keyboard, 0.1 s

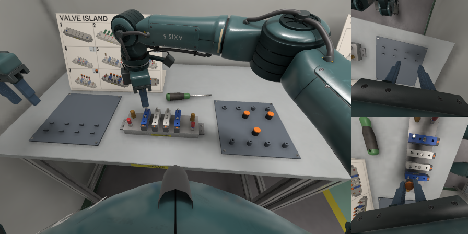R -100 323 363, 0 100 -1, 27 -1 -96, 21. L -409 270 307, 0 100 1, -100 0 7, 45. Base. Head 0 48. Camera 425, 0 74 67, 100 0 0

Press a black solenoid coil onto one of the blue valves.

R> x10
